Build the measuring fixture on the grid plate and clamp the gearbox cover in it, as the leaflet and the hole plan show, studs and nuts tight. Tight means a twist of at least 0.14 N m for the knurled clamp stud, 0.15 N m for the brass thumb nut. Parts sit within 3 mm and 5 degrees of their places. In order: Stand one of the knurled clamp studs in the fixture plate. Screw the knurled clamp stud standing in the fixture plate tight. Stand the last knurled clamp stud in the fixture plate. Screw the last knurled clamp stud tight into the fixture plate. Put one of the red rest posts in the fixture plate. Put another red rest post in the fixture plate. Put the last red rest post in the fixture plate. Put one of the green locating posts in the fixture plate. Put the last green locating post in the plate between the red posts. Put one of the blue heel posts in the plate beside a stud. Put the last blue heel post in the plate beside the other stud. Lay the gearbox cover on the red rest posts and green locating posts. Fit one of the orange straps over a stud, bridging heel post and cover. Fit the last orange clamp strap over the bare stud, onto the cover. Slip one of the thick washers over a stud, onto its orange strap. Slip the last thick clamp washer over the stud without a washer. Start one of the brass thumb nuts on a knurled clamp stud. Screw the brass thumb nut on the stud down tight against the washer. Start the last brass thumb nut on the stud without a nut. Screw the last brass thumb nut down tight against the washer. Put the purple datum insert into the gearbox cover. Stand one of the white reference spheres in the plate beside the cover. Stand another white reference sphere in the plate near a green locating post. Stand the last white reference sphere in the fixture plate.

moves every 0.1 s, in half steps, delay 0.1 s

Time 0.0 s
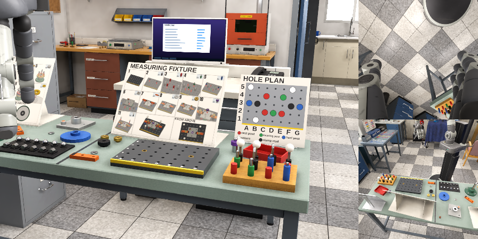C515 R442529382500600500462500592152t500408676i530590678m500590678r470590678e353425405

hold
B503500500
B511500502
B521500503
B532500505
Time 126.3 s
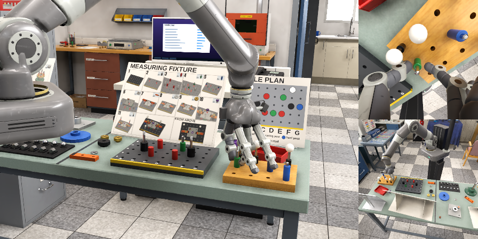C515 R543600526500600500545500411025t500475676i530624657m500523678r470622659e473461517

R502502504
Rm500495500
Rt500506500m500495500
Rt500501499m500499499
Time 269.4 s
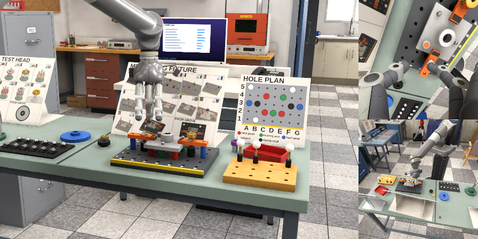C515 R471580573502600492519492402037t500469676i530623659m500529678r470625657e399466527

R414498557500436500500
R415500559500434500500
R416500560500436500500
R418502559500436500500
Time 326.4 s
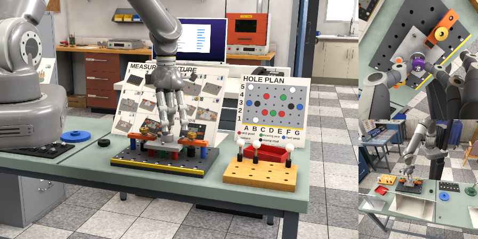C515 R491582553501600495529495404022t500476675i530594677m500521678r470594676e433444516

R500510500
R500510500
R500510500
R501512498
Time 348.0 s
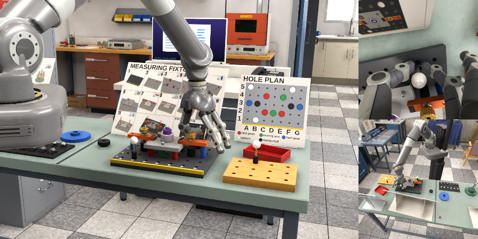C515 R516602566504600498584496445010t500482675i530595677m500515678r470600675e457465524

hold
R501500498t500510496m500483493
Rt500503499m500495498
Rt500499500m500501500
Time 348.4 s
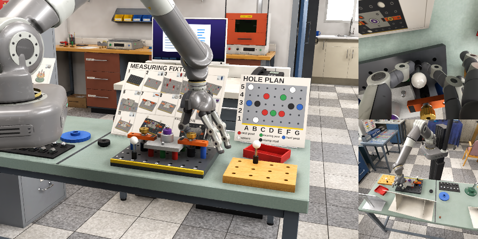C515 R516602566504600498584496445010t500482675i530595677m500515678r470600675e457464524

Rt500498500m500502500
Rt500497500m500503500
Rt500496500i500502499m500505500r500502499
Rt500488500i500516491m500512500r500513492
Rt500490500i500520488m500510500r500518488
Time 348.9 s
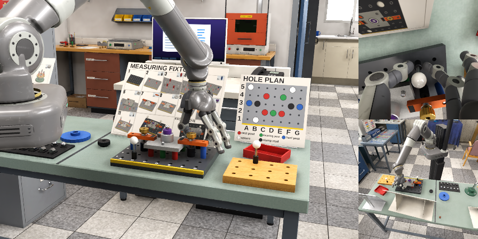C515 R516602566504600498584496445023t500476676i530598675m500522678r470603673e457464524

Rt500493500i500520488r500517488
Ri500514490r500511491
R500498500i500511492r500508493
R498488499
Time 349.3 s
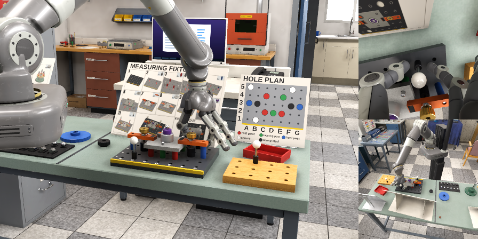C515 R516602566504600498584496445036t500469676i530620661m500529678r470620660e457464524

R498472499i500505496r500504497
R498450499
R501430498r500501499
R510412495
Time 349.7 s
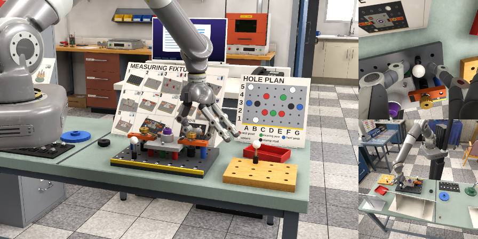C515 R516592566504600499584496445036t500469676i530625657m500529678r470625657e454458521

R525410483500506500500
R556442460499516502500r500503497
R582480439499522504500
R595500431501526504500
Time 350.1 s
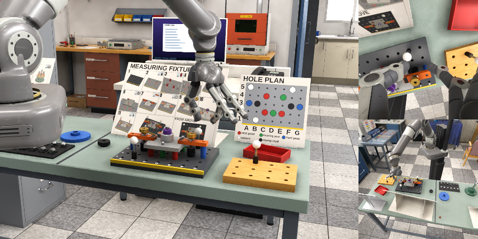C515 R527579558503600498578497437036t500469676i530625657m500529678r470622660e456454515

R592502434501528503500
R588500435501530503500
R586500432501530503500r500504496
R589504431502526501500
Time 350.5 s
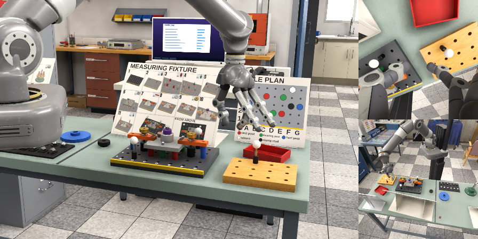C515 R547579543500600499562499421036t500469676i530625657m500529678r470622660e468460511

R580518438502522501500
R551556462502514501500r500503497
R523590487
R507590498
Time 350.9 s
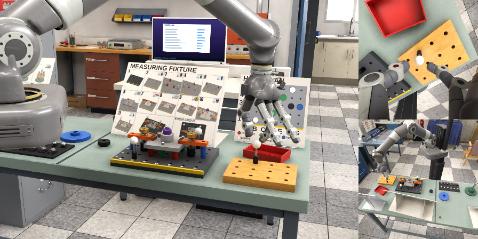C515 R559590534499600500553501415036t500469676i530625657m500529678r470621660e479470508

R502570501
R499546497r500503497
R499528497
R500512500
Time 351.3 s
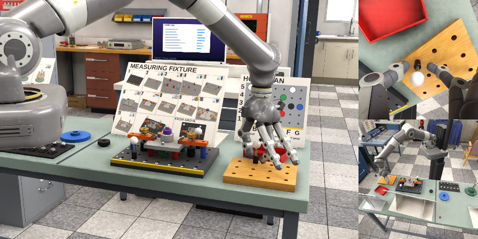C515 R559602534499600500553500415036t500469676i530625657m500529678r470620661e482477510

Rr500503497
hold
hold
Rt500505500m500495500r500505495
R497498501
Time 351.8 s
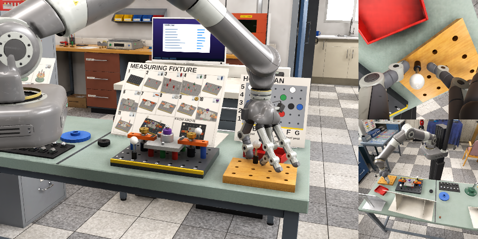C515 R559602534499600500553500415035t500470676i530625657m500528678r470619662e482477510

Rm500495500
Rt500505500m500495500
Rt500505500m500495500
Rt500505500m500495500
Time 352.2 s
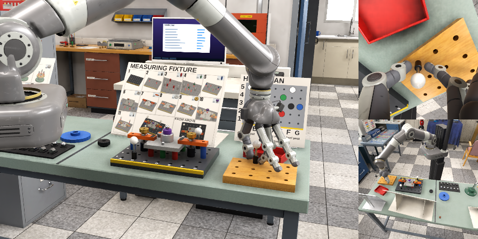C515 R559602534499600500553500415023t500476676i530625657m500522678r470619662e481476510

Rt500505500m500495500
Rt500505500m500495500
Rt500505500m500495500
Rt500499500m500498500
Rt500505498i500499501m500491496r500504496
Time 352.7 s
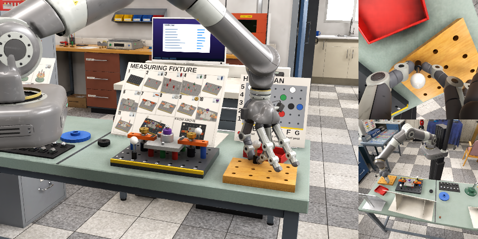C515 R559602534499600500553500415013t500481676i530625657m500517679r470619662e481476510

Rt500510495i500495504m500483492r500501499
Rt500515493i500491507m500477489r500497503
Rt500515494i500492507m500479490r500494504
Ri500492506r500494504
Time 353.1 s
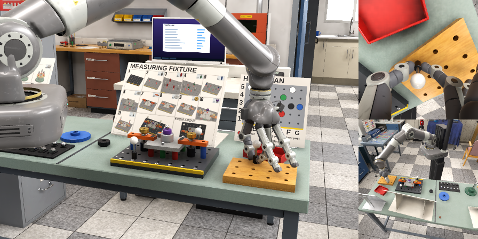C515 R559602534499600500553500415010t500482675i530618662m500515677r470616664e481476510

Rt500513495i500492506r500494504
Ri500492505m500478490r500492505
Ri500492505r500492505
Ri500492505r500492504
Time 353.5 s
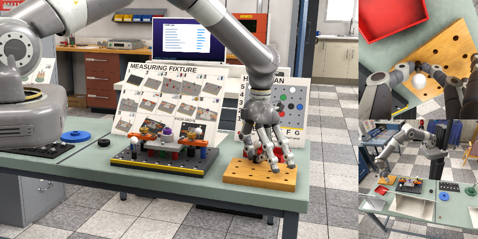C515 R559602534499600500553500415010t500482675i530609669m500515677r470607670e481476510

R500498500i500492505r500494503
R500488500r500494503
R500476500r500494503
R498456499
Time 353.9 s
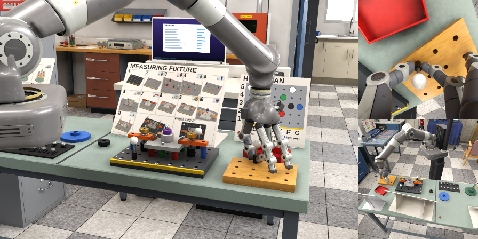C515 R559600534500600500553500415010t500482675i530601674m500515677r470600674e481475510

R492440504
R467428516500492500500
R436428533498482499500
R407452551498472499500
